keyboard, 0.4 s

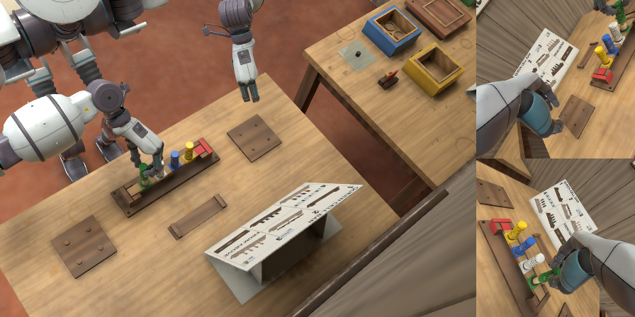R -97 1288 629, -4 96 -28, 91 -8 -42, 16, tips 21 38 153, 30 73 154, 6 75 154. L 202 1259 904, 26 96 0, -23 7 97, 32, tips 21 -32 153, 30 -84 154, 6 -84 154. Base. Camera 1449, 12 88 46, 99 -14 0

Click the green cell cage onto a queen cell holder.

R> f18 x15
